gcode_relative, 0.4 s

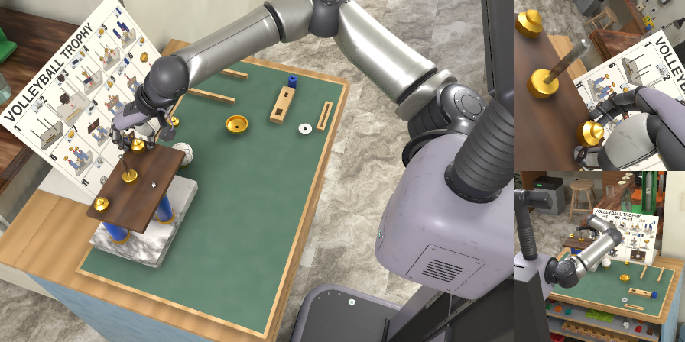R 616 -51 178, 0 -1 -100, 96 30 -1, 35, tips 12 15 104, 20 63 105, 5 63 105, -8 34 55. Base. Camera 207 372 866, 19 -53 -83, -94 -33 -1

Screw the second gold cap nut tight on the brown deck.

G91 G1 X-0.4 Y-0.7 Z0.4 A0.0 B-0.1 C29.7 S35.2
